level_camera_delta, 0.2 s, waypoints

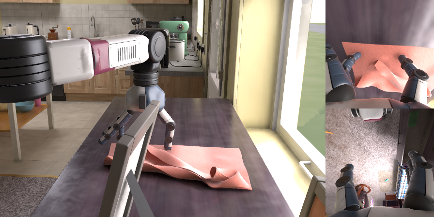R -748 153 184, 0 100 0, 100 0 -4, 126, tips 0 -75 145, 23 74 147, 0 74 147, -23 74 147. L -41 314 782, -1 100 0, 100 1 -8, 91, tips 0 55 145, 23 -102 129, 0 -53 147, -23 -101 131. Camera 1382, 0 28 96, 100 -1 0

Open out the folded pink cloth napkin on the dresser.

R501500500500500500500 L489503517500499500499t500499500i500500500m500500500r500497497
